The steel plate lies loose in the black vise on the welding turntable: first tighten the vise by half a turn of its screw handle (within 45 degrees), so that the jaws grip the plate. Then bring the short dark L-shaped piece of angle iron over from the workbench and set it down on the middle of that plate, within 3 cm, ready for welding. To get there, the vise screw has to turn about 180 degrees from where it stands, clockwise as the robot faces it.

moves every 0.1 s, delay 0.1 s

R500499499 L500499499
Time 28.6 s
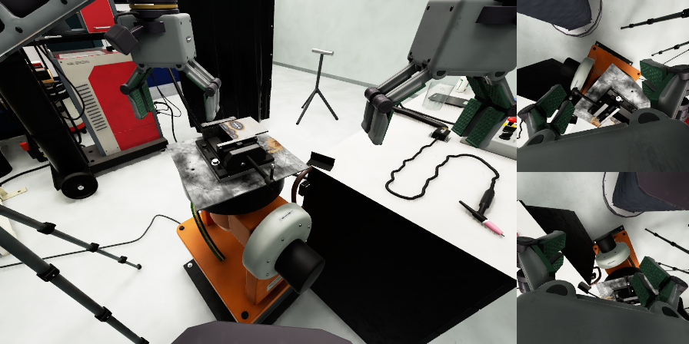C537 R552537316500600500400500507112e631525274 L463541346500600500400500507112e383529304

L507504500503499502500e503494500
L517512503508497504500e507485499
L523517504513495506500e511477497
L523519504515494507500e513474495
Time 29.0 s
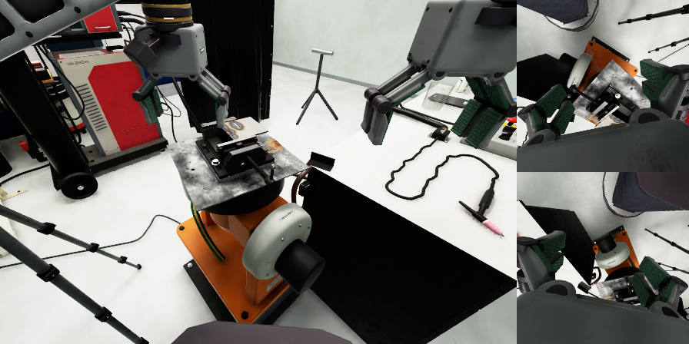C537 R552537316500600500400500507112e631525274 L469547347494599510400494502112e385523303

L521518504517494508500e515477497
L519516505517494508500e517484502
L518516505517494507500e519490506
L518517504518495506460e520492508
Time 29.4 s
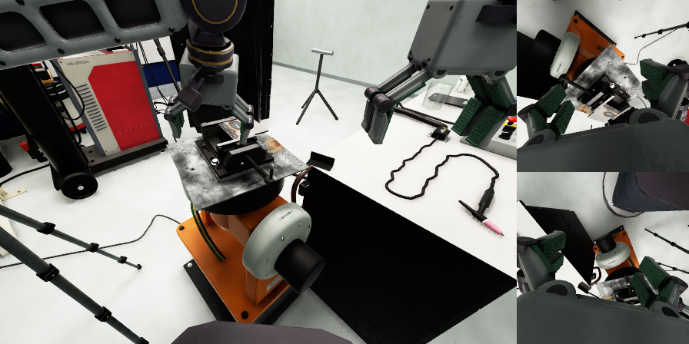C537 R552537316500600500400500507112e630525274 L477554350481593533402483490112e392514304

L518517504518495506460e522492509
L518516504518495506460e526492510
L518517503518495505461e529493510
L518518503518496505500e531494509
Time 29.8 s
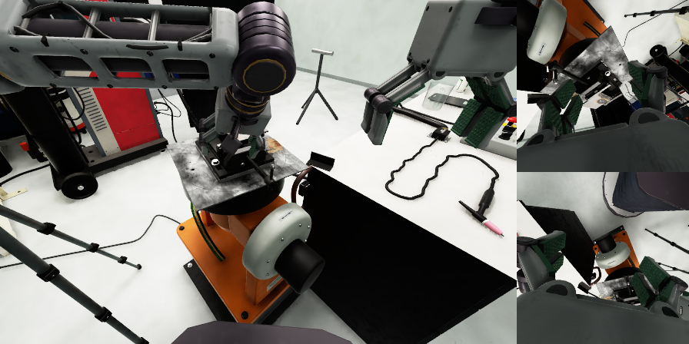C537 R552537316500600500400500507112e630525274 L485563352470579554405479477068e403511307

L517518503518496505500e534494509
L516518503518496505500e539487503
L516517502518496504500e543485500
L517517501518497504500e546489501
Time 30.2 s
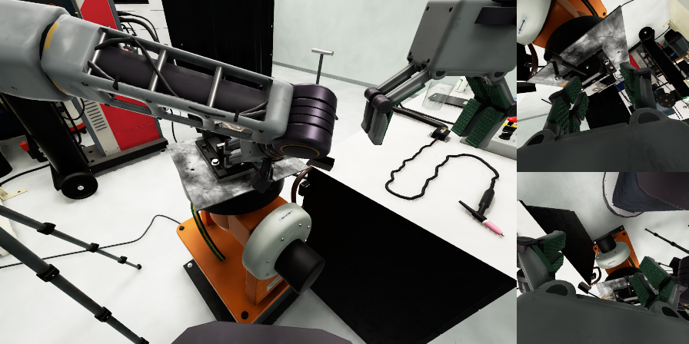C537 R552537316500600500400500507112e630525274 L493571354460559570408479465065e420506309

R499498498 L517517502518497504500e551489498
L516518503518497504500e554495498
L516519503519498504500
L515520503518499504500
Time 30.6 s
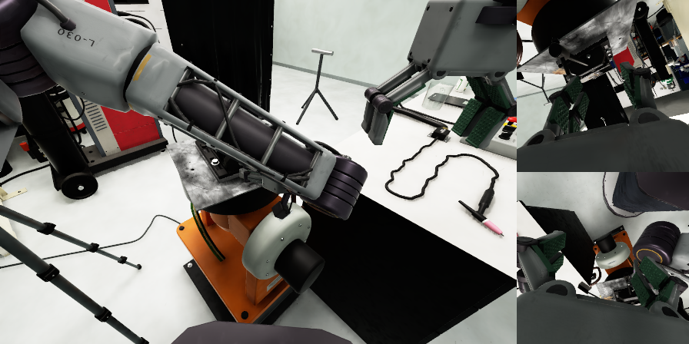C537 R552537316500600500400500507112e630525274 L500579355454535582411485456065e442504309

L514520503518499503500
L514519502519499503500
L513522505518499503500
L511527511516500503500
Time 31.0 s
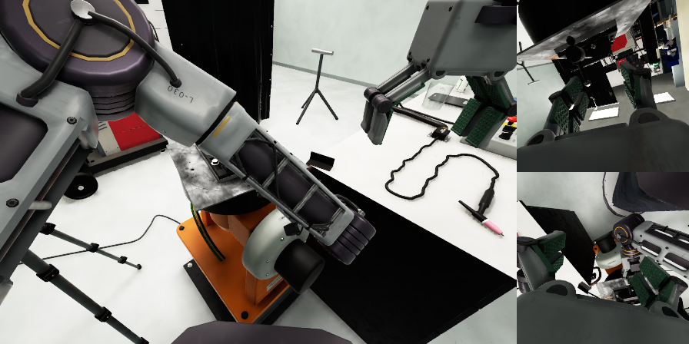C537 R552537316500600500400500507112e630525274 L507589358451510587413493451065e462514310

L505528517511500502500
L498526520
L492520520
L489513517500501500500
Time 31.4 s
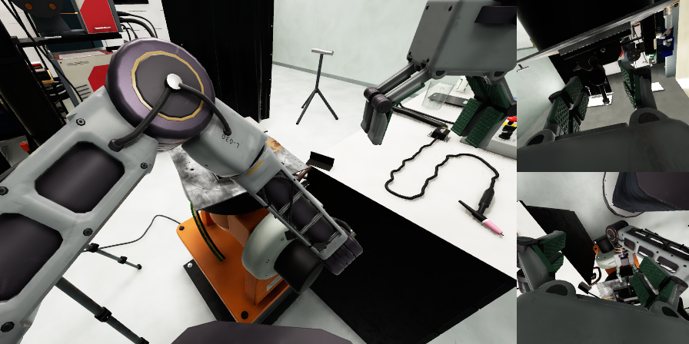C537 R551537316500600500400500507112e630525274 L507600366450500587413496450065e468525313

L491507511
L495502504
hold
hold
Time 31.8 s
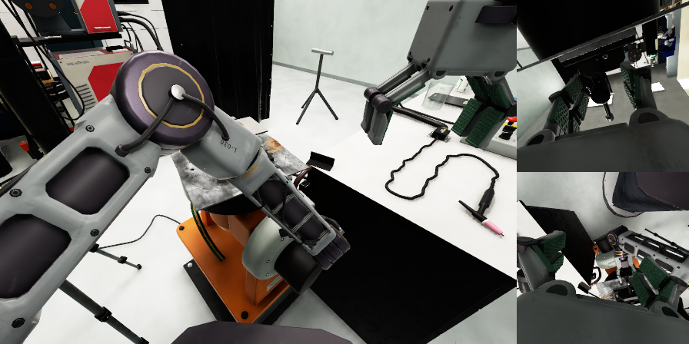C537 R552537316500600500400500507112e630525274 L506602369451499587413496451065e467527314

hold
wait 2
L498497499
hold
L498498498
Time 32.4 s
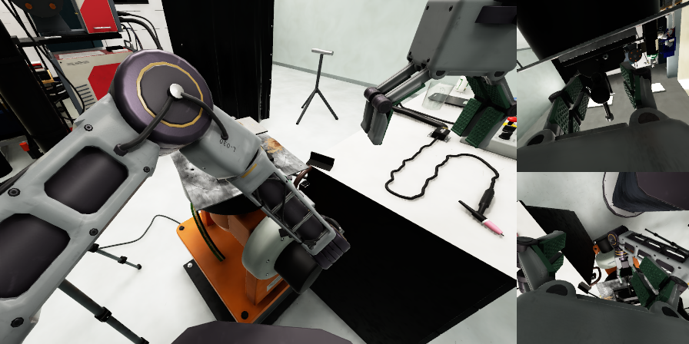C537 R552537316500600500400500507112e630525274 L505602369451500587413496451065e467526314

hold
hold
L500499500500500500475
L500499501500500500460
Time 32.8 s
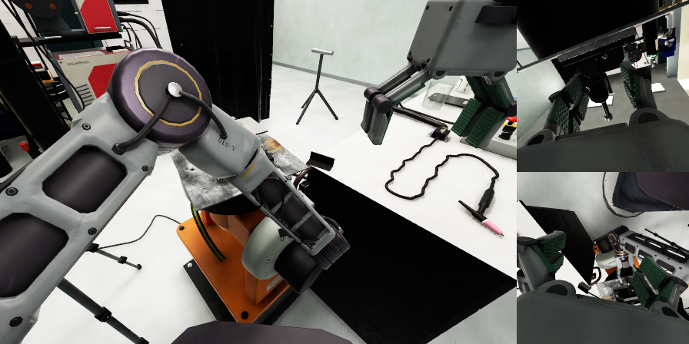C537 R552537316500600500400500507112e630525274 L505602369451500587413496451065e467526314

L500499500500500500460
L499498499500500500460
L499498499500500500467
hold
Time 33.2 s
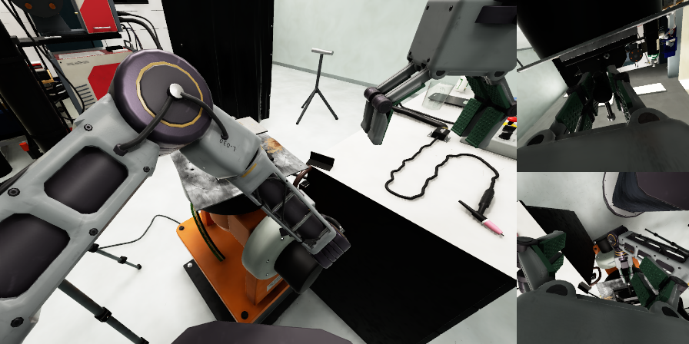C537 R552537316500600500400500507112e630525274 L506602369452500588413496452025e467526314

hold
L497498498499499501500
L497498498496499507500
L497498498492499515500e500502501
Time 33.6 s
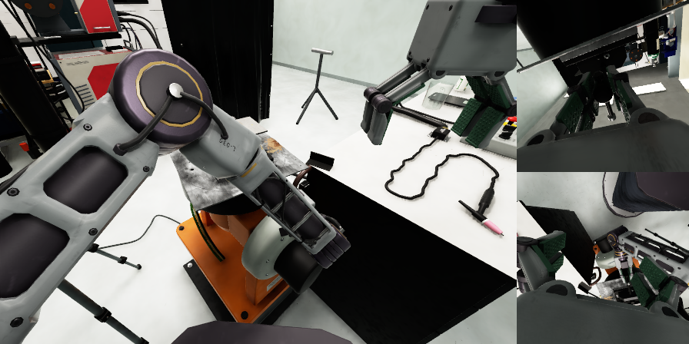C537 R551537316500600500400500507112e630525274 L506602369451500587413494452025e467526313

L497499498487499523500e499504502
L497499498484500529500
L497499498481500533500
L497499498479499536500
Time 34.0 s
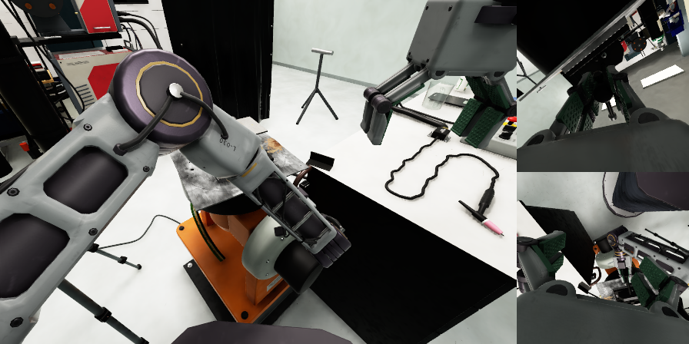C537 R551537316500600500400500507112e630525274 L506602370452500587422455457024e468525313

L497499498479499538500e514493490
L497499498480499536500e515494489
L498499498481499534500e510497494
L498499498482499532500e501503501
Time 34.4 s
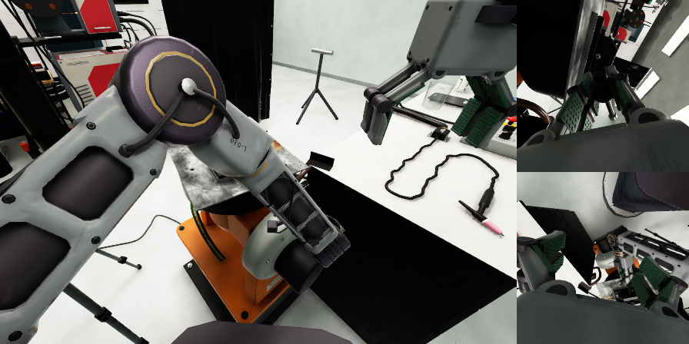C537 R551537316500600500400500507112e630525274 L506602370451500587459412477024e473522309

L498499498482500532500
L498499498482500533500e504502498
L499499498482500533500e500504502
L499499498482499533500e502503501
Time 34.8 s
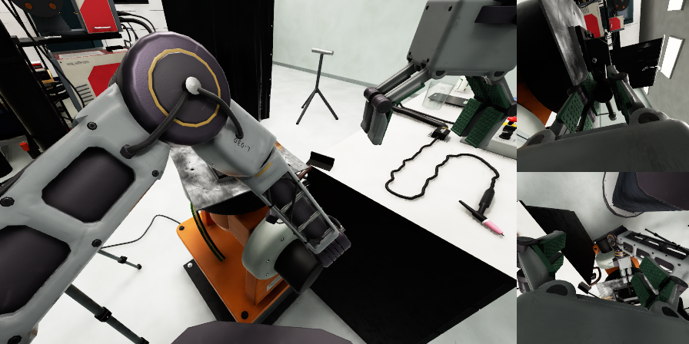C537 R551537316500600500400500507112e630525274 L506602370452500588504400502024e473522309

L499499498482499533500e500504502
L499499498482500533500e500504502
L499499498482500532500
L499499498482500532500e501502500
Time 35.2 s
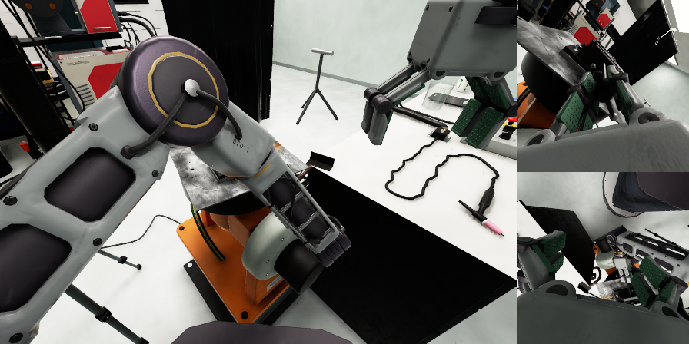C537 R552537316500600500400500507112e630525274 L506602370451500587549417527024e473522309

L499499498482500531500e499503502
L498499498482500531500e502500499
L498499498482500532500e499502502
L499499498483500531500e493507507
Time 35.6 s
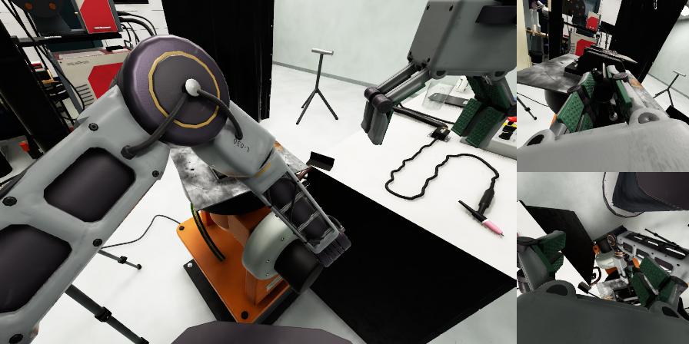C537 R552537316500600500400500507112e630525274 L506602370451500587579458544024e473522309

L499499498484500528500e487512512
L499498498486500524500e488511510
L498499498489500518500e493507507
L498499497494500511500e496505504
